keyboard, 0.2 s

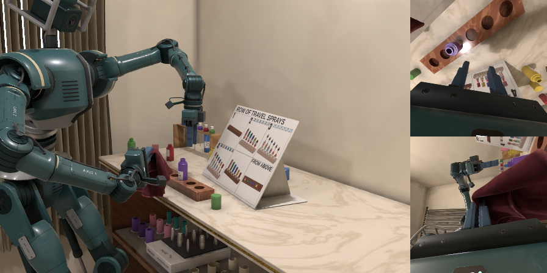R -172 325 1379, 24 -26 94, 8 97 25, 5. L -48 347 1625, -3 100 -1, 26 2 97, 40. Base. Camera 497, 0 20 98, 100 0 0

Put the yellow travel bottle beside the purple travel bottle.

R> x5 L> d23 f9 w53 l1
